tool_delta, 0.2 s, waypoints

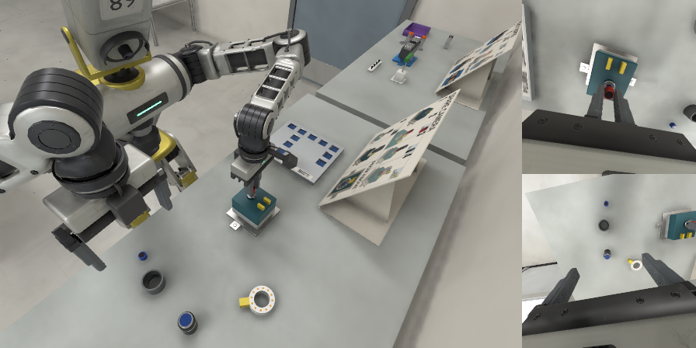R -168 367 196, 0 100 0, 57 0 82, 110. L 7 552 424, 0 100 0, -57 0 -82, 18. Base. Camera 665, 4 76 65, 100 -5 0

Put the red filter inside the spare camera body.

L500500505500500500494
